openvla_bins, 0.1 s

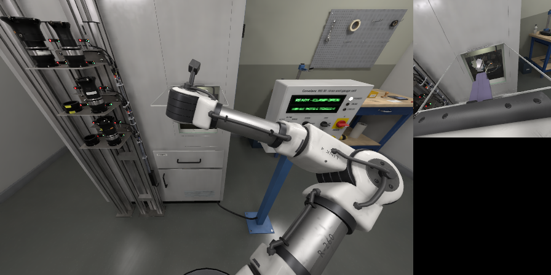R -52 -155 499, -1 -39 92, 100 1 2, 0. Base. Head 0 35. Camera 623, 0 -82 -57

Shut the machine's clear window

128 141 139 131 128 128 0 128 128 128 128 128
